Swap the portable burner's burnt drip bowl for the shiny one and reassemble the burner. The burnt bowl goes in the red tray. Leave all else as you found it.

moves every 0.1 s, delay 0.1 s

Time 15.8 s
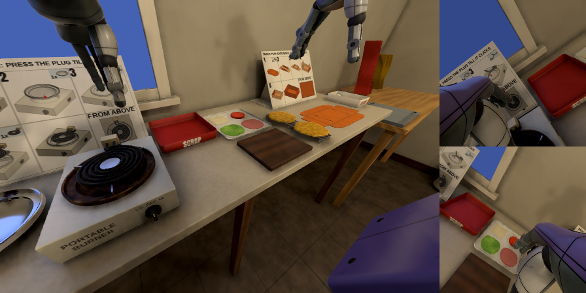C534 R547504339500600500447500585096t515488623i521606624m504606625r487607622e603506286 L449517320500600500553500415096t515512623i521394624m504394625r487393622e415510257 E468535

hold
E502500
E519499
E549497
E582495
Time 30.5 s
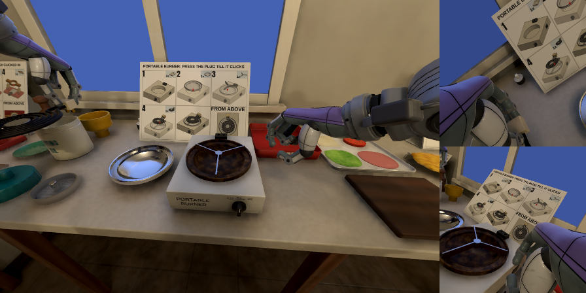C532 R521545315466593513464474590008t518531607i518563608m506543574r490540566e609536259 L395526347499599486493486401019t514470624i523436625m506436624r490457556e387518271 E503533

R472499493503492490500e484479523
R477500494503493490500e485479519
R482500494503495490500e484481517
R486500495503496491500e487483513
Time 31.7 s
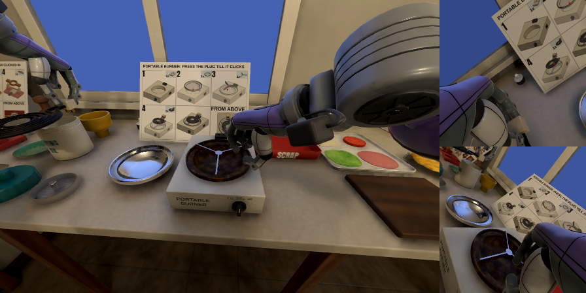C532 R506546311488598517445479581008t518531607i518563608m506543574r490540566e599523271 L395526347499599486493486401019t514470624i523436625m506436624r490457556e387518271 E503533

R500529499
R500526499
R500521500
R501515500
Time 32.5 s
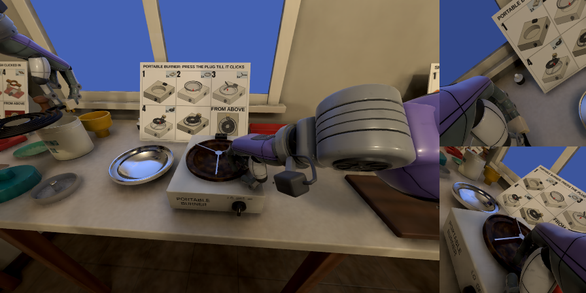C532 R507559311489598517445480581006t517532606i518562608m506543574r490540566e599530271 L395526347499599486493486401019t514470624i523436625m506436624r490457556e387518271 E503533

Ri501495500
Rt500503500i501495500
Rt500503500i501495500
Rt500503500i500495500
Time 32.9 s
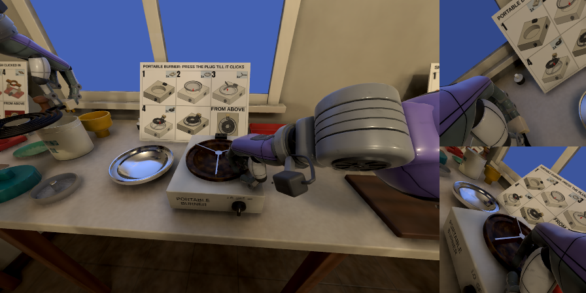C532 R507559311489598517445480581000t518535606i519556608m506543574r490540566e599530271 L395526347499599486493486401019t514470624i523436625m506436624r490457556e387518271 E503533

R500503500t500503500i500496500
Rt500503500 Lt503476491
Rt500499500i500500501
Rt501506496i501494497m500500499r500500498
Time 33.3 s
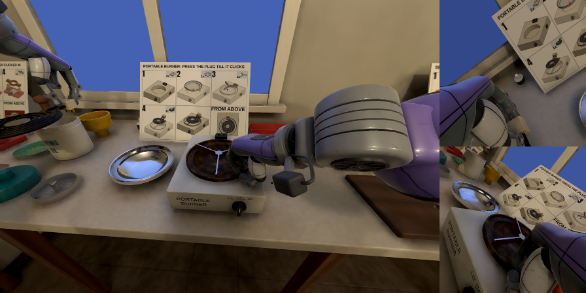C532 R507559312489598517445479581000t518537607i519553607m506543574r490540566e599530271 L395526347499599486493486401019t514470624i523436625m506436624r490457556e387518271 E503533

Rt502513492i503487492m500500497r500500497
Rt503518488i504483488
Rm500500497r500500497
Ri504483489m500500497r500500497
Rm500500497
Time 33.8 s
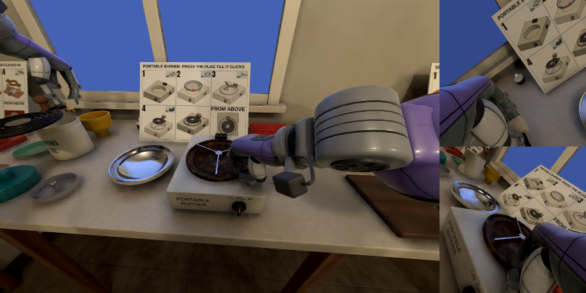C532 R507559312488598517445479581000t518538605i519553607m506543570r490540562e600530271 L395526347499599486493486401019t515470624i523436625m506436624r490457556e387518271 E503533

Rm500500497r500500497
R500501499500500500500i504483488m500500497e501496499
R500491499502500502500m500500497r500501497
R500479499505500503500
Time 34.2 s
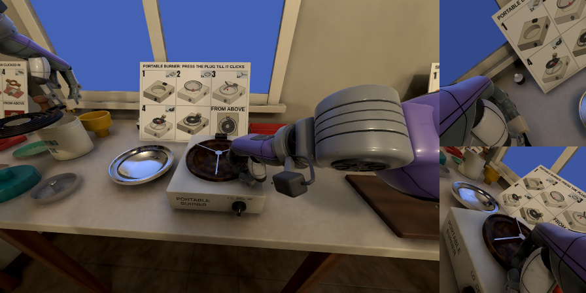C532 R506557311487597519446477581000t518538606i519552607m507544565r490541558e600528270 L395526347499599486493486401019t515470624i523436625m506436624r490457556e387518271 E503533

R500467499506500504500t502518488m500501497r500501498
R500464499505500503500
R501475500504500502500
R501490500t504517489i504482486m500501499r500501499
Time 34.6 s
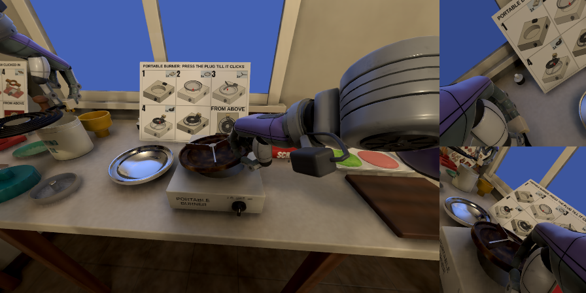C532 R506546311484596525447471579000t516539605i519552608m507545563r490541557e601524269 L395526347499599486493486401019t515470624i523436625m506436624r490457556e387518271 E503533

hold
hold
R519496506500501501500
R539494513500502502500
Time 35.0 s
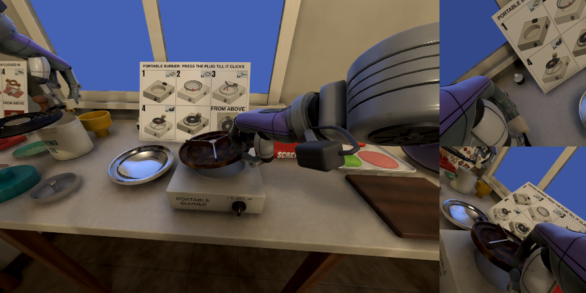C532 R509545312484595525447470579000t516539605i519552608m507545562r490542556e603525267 L395526347499599486493486401019t515470624i523436625m506436624r490457556e387518271 E503533

R553497515500502502500e531507457
R557500513500502502500
R557501513500503502500
R555501516500503501500
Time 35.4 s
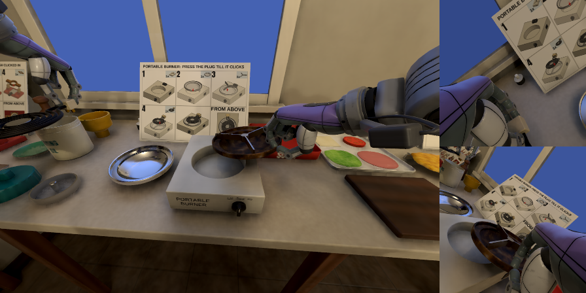C532 R531545318482595525450469581000t516539605i519552608m507545562r490542556e614529249 L395526347499599486493486401019t515470624i523436625m506436624r490457556e387518271 E503533

R553502522500503501500
R547502528500503502500
R539501536500504502500
R533501542501504501500e495500513
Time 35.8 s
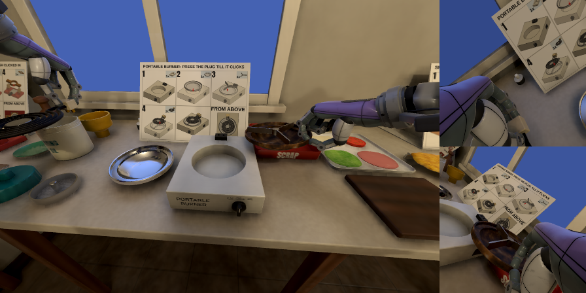C532 R551545330481595525455469584000t516539605i519552608m507545562r490542556e617531242 L395526347499599486493486401019t515470624i523436625m506436624r490457556e387518271 E503533

R527502547501503501500e492501521
R524502551501503501500e488501528
R519505552500503501500e485502531
R516508548501503501500t505517490r500501500
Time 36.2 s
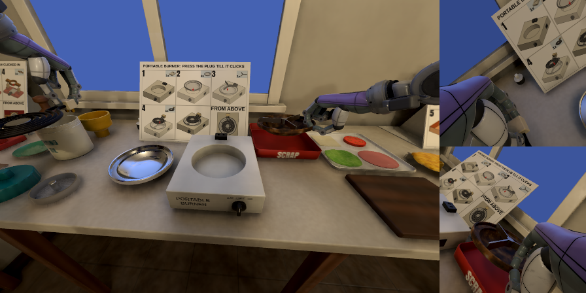C532 R562547350481595526459468585000t516539605i519552608m507545562r490542556e612531253 L395526347499599486493486401019t515470624i523436625m506436624r490457556e387518271 E503533

R510523530
R505534514500501500500
R501532503497501498500
R499523501494501497500
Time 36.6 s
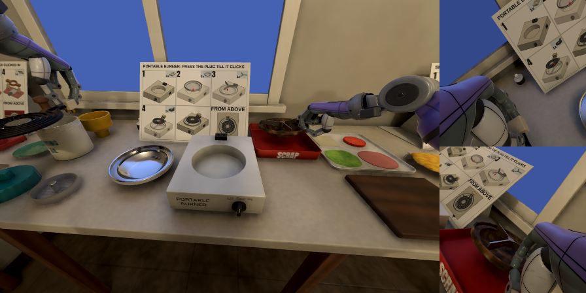C532 R565558358482595524460470587000t516538605i519552608m507545562r490543556e609535258 L395526347499599486493486401019t515470624i523436625m506436624r490457556e387518271 E503533

R498517500492500496500
R498516500491500495500
R499511501491500495500
R498506501491500496500
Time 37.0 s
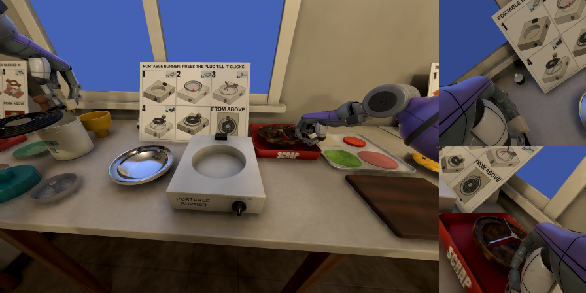C532 R565565358488598512459484590000t516538606i519551608m507545562r490543556e606535263 L395526347499599486493486401019t515470624i523436625m506436624r490457556e387518271 E503533

R498504501491500496500
R499505500491500495500t504514492i503487489 Lt501476491i499509498m500510496
Rt501505498i501495497e494492508
Rt500499500i500500501
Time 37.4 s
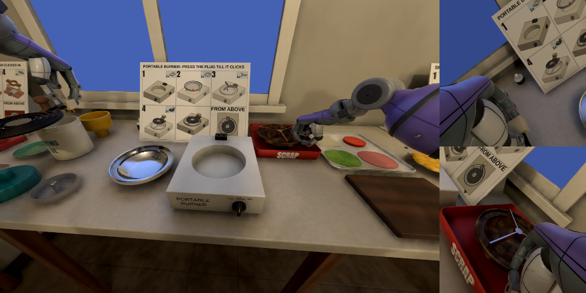C532 R565566358493600501458496591000t516537606i520551607m507545562r490543556e603533267 L395526347499599486493486401019t515470624i523436625m507436624r490457556e387518271 E503533

Ri500501500
Rt500498499i499502500
Rt500498499i499503500
Rt500495499i499508500m500499502r500499501
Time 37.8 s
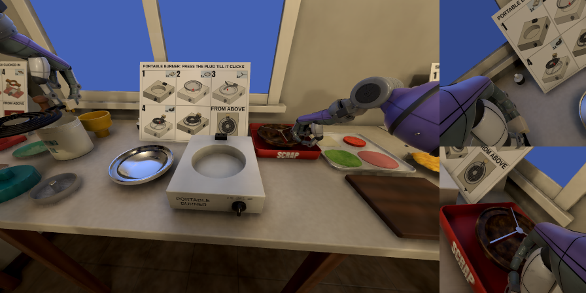C532 R565566358493600501458496591000t516535606i519553608m507545562r490543556e603532267 L395526347499599486493486401019t514470624i523436625m507436624r490457556e387518271 E503533

Rt501494501i499509500m500500502r500499505
Rt501496501m500499506r500497507
Rt501500501m500500506r500498507
Rt501502500m500500506r500499505
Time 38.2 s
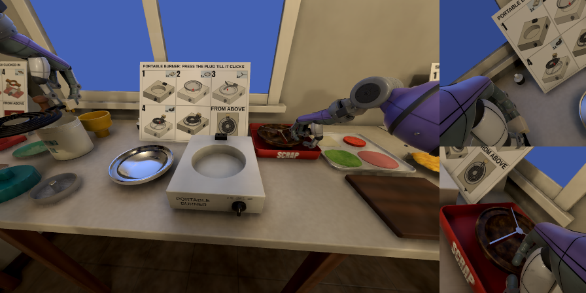C532 R565566358493600501458496591008t517530607i518562608m507544568r490540563e603532267 L395526347499599486493486401019t514470624i523436625m507436624r490457556e387518271 E503533

Rm500500505r500500503
Rm500499504
Rm500500502
Rm500500502
R500497500
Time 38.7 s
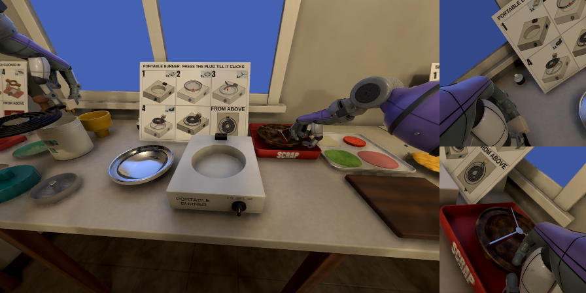C532 R565566358493600501458496591006t518532607i518562608m507544573r490540566e603532267 L395526347499599486493486401019t514470624i523436625m507436624r490457556e387518271 E503533

R501482500
R500465499
R490458496
R477462492501499500500
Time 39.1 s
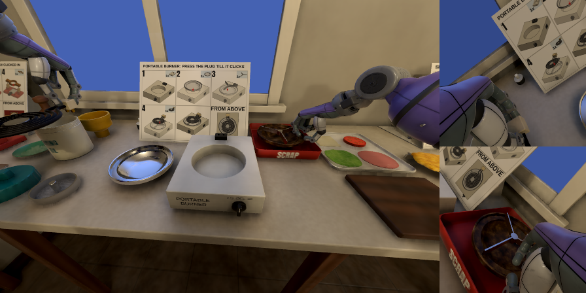C532 R564557358493600501458496591006t518532607i518562608m507544574r490540566e602528268 L395526347499599486493486401019t514470624i523436625m507436624r490457556e387518271 E503533

R462475487502499500500
R453489482503499501500e500493499 Lt503476491m499510496
R448497481503499501500
R447498482503498501500
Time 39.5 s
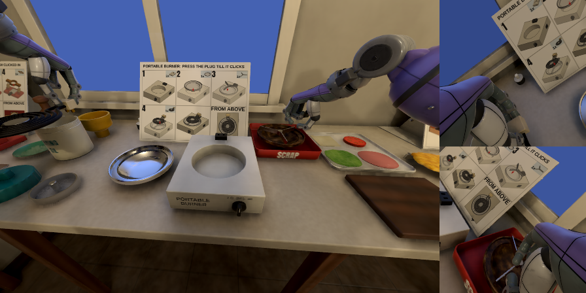C532 R548548352493600505457493590006t518532607i518562608m507544574r490540566e601525269 L395526347499599486493486401019t515470624i523436625m507436624r490457556e387518271 E503533

R445499483503498502500
R445498482504499502500
R446499481504499501500e487495512
R447501479503498501500t500499500e483492514
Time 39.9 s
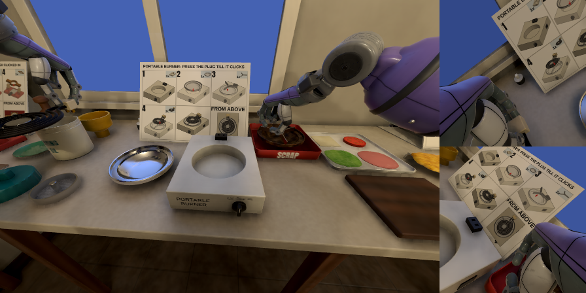C532 R525547345491599510456487589006t518532607i518562608m507544574r490540566e596523274 L395526347499599486493486401019t515470624i523436625m507436624r490457556e387518271 E503533

R449502479503498501500e481494515
R447501478503498502500e477494517
R448501480503499501500e474494518
R447500481504499501500i500501500e470494519
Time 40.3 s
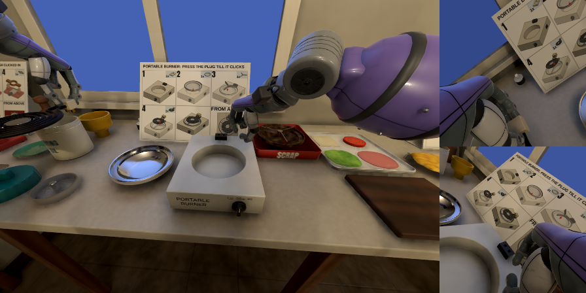C532 R503548336489598514454483587007t518531606i518562608m507544574r490540566e586521281 L395526347499599486493486401019t515470624i523436625m507436624r490457556e387518271 E503533

R446500480504498501500e466494519
R447500480503498501500e463493518
R447500479503499501500
R446501478504499501500
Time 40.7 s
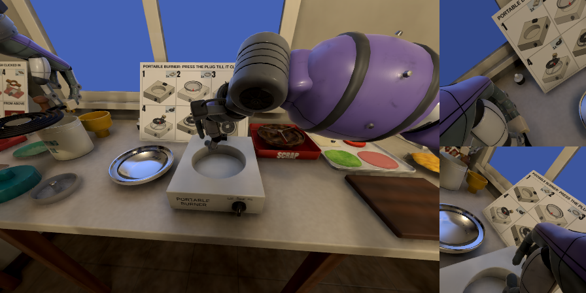C532 R481548328488598519452478585007t518531606i518563608m507544574r490540566e570518288 L395526347499599486493486401019t515470624i523436625m507436624r490457556e387518271 E503533

R448501480504499502500
R448504482503498502500e454496510
R453511484503498501500
R461518485503499501500
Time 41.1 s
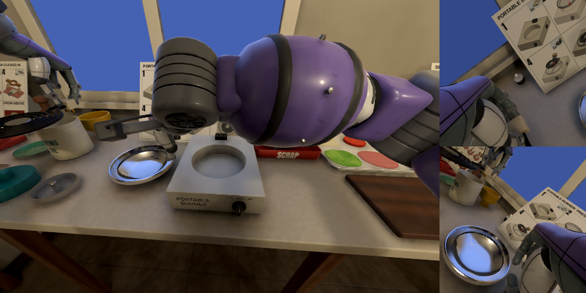C532 R459549321486596523451473583007t518531606i518563608m507544574r490540566e552517293 L395526347499599486493486401019t515470624i523436625m507436624r490457556e387518271 E503533

R478529491
R493532498
R501522500e501511502
hold
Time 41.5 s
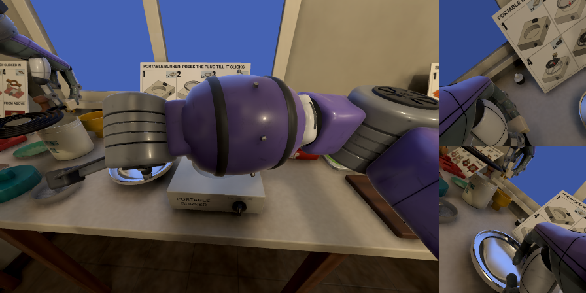C532 R451560318485596525451471582007t518531607i518563608m507544574r490540566e546523294 L395526347499599486493486401019t515470624i523436625m507436624r490457556e387518271 E503533

hold
hold
R500509500
R499518500
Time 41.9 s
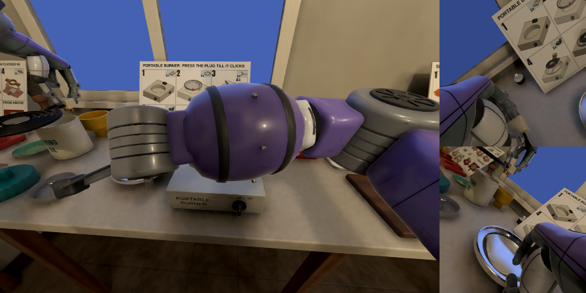C532 R451560317485596525451471582007t518531607i518563608m507544574r490540566e546523294 L395525347499599486493486401019t515470624i523436625m507436624r490457556e387518271 E503533

R499520500
R500514501
R501508501
hold
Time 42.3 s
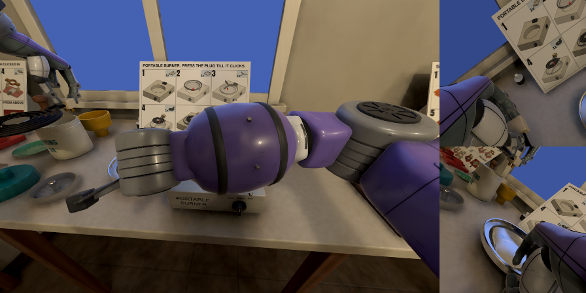C532 R451567318485596525451471582007t518531607i518563608m507544574r490540566e546527295 L395525347499599486493486401019t515470624i523436625m507436624r490457556e387518271 E503533

hold
Rt500503500i500497500 Lt501477491i499510497
Rt500505500i500495500
Ri501495500
Rt500501500i500500499
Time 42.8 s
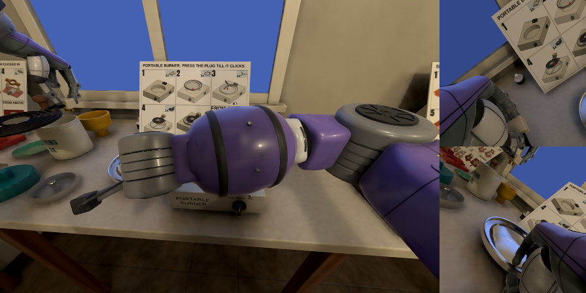C532 R451568318485596525451471582004t518534607i518561609m507544574r490540566e546527295 L395525347499599486493486401019t515470624i523436625m507436624r490457556e387518271 E503533

Rt500505496i501493495m500499499r500500499
Rt502512492i503486491m500500497r500500497
Rt502516490i504483490
Rt502514492i502488494m500500497r500500497
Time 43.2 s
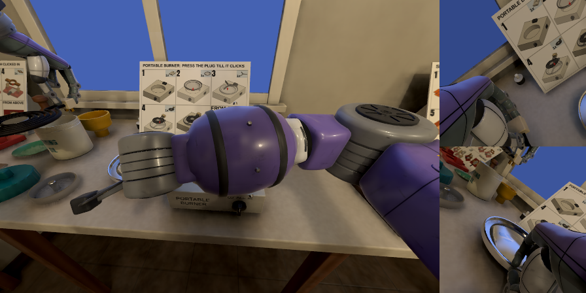C532 R451568318485596525451471582000t518538604i521554604m507544572r490540564e546527295 L395525347499599486493486401019t515470624i523436625m507436624r490457556e387518271 E503533

Rt502515492i501489495m500500497r500500497
Rt502516491i502488494m500500497
Rt503517489i503486492m500500497r500500497
R500498500t503518488i503485491m500500497r500501497
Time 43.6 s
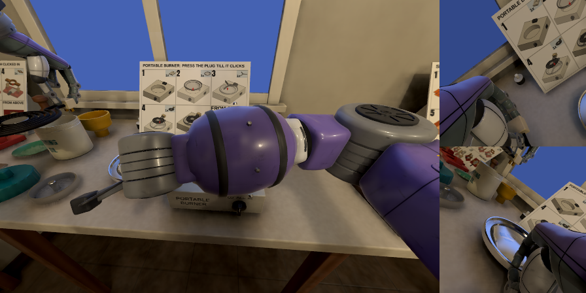C532 R451568318485596525451471582000t518539606i520553605m507544569r490540560e546527295 L395525347499599486493486401019t515470624i523436625m507436624r490457556e387518271 E503533

R500490500
R501480500501500500500i503485491m500500497r500501498e500485498
R501469500e501478497
R500460500m500500497r500501498e499475496
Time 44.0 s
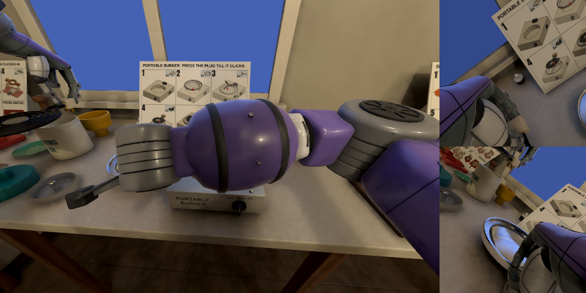C532 R451563318485596525451471582000t518538606i519553606m507544565r490542557e547522294 L395526347499599486493486401019t515470624i523436625m507436624r490457556e387518271 E503533

R499457500
R499459499
R499476499
hold
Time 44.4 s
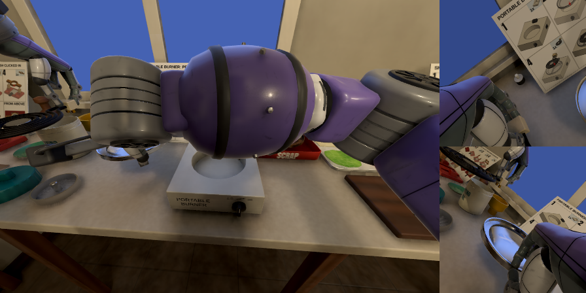C532 R451547318485596525451470582000t518538606i519553606m507544563r490542556e546515293 L395526347499599486493486401019t515470624i523436625m507436624r490457556e387518271 E503533

R500499500
R500500500501500501500
hold
hold
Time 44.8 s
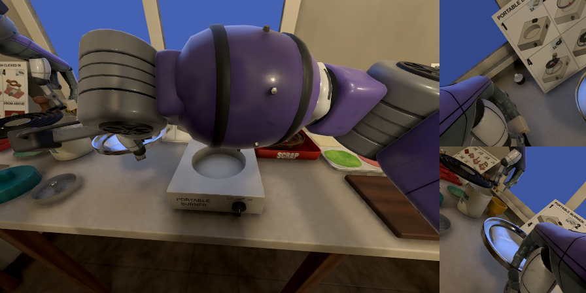C532 R451546318484595526451470582000t518538606i519553606m507544563r490542556e546515293 L395526347499599486493486401019t515470624i523436625m507436624r490457556e387518271 E503533

R520500497
R540500494e541501496
R550500493501499500500e551500492
R548500493
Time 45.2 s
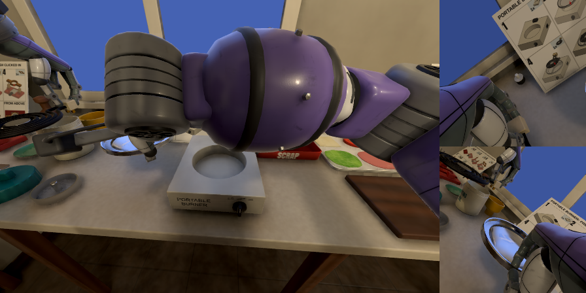C532 R461546316484595526451469582000t518538606i519553606m507544563r490542556e559515291 L395526347499599486493486401019t514470624i523436625m507436624r490457556e387519271 E503533

R547500495500499500500
R550501496500499500500
R553502495e553508477
R552503494501499500500e551507471
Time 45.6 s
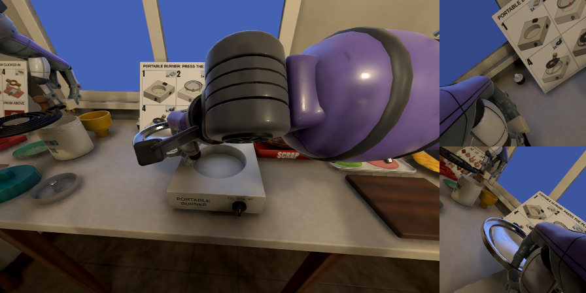C532 R482546314483595527450468580000t518538606i519553606m507544563r490542556e581518284 L395526347499599486493486401019t514470624i523436625m507436624r490457556e387518271 E503533

R548502495e549507468 Lt503477491m499510496
R545503495
R537509496
R526515497
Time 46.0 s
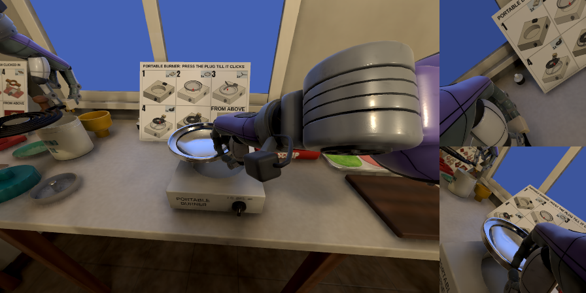C532 R502547312483594528449467580000t518538606i519553606m507544563r490542556e599522270 L395526347499599486493486401019t515470624i523436625m506436624r490457556e387518271 E503533

R514512499
R505504500
hold
hold
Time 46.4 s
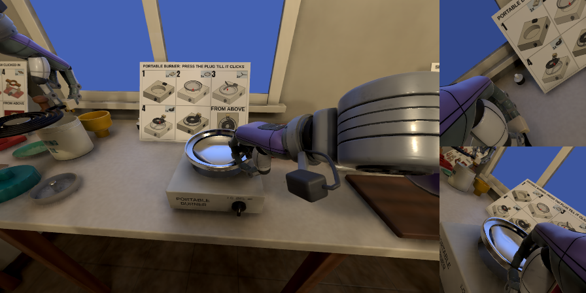C532 R507551311483595528449468580000t518538606i519553606m507544563r490542556e602525267 L395526347499599486493486401019t515470624i523436625m506436624r490457556e387518271 E503533

R500509500498500499500
R499519500495500497500
R499520501492500495500
R499514501491500494500t502515490i502488493m500501500
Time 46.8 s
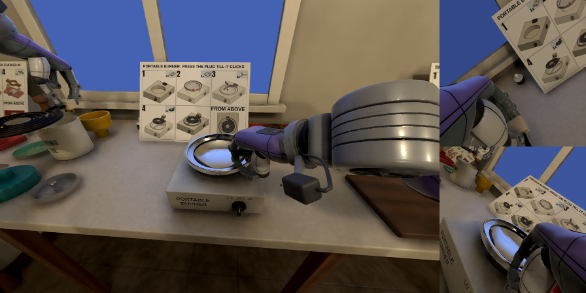C532 R507556311486596523448473581000t518538606i519553606m507544563r490542556e600526269 L395526347499599486493486401019t515470624i523436625m506436624r490457556e387518271 E503533

R499506500t501505497i501496498
Rt500499500i500501500m500499500
Rm500499500
Rt500498499i500503500
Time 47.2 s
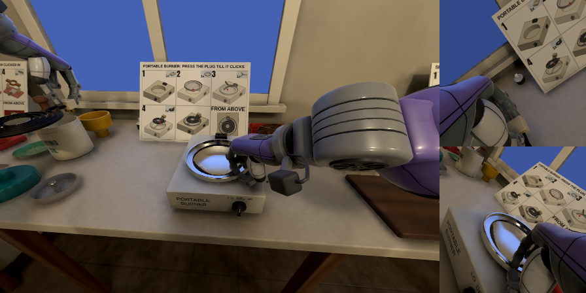C532 R507559311490598517447481583000t518537607i520554606m507544563r490542556e599526271 L395526347499599486493486401019t515470624i523436625m506436624r490457556e387518271 E503533

Rt500497499i499503500
Rt500494500i499507501m500500502r500499502
Rt500494501i499507501m500500506r500499505
Ri499506501r500498506
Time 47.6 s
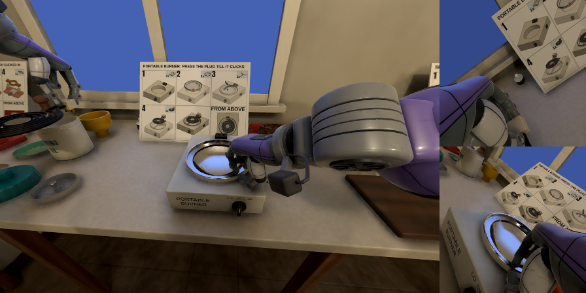C532 R507559311490598517447480583004t518532606i519560607m507543565r490542558e599526271 L395526347499599486493486401019t515470624i523436625m506436624r490457556e387518271 E503533

Ri499503501m500500506r500498506
Rm499500506r500499505
Rt500498500r500500504
hold
